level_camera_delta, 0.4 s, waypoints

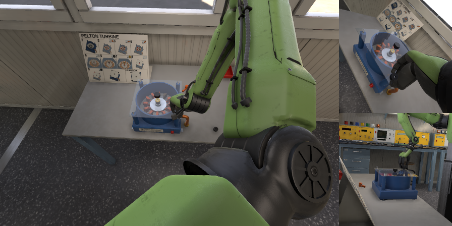R 36 569 364, 3 100 -2, -43 4 90, 20, tips 15 28 124, 24 62 126, 6 63 126, -10 41 66. Base. Head -37 57. Camera 744, 0 84 54, 100 0 0

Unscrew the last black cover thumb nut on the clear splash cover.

R501499500494474500483t501518496i498492497m499492497r500500495 B500500500
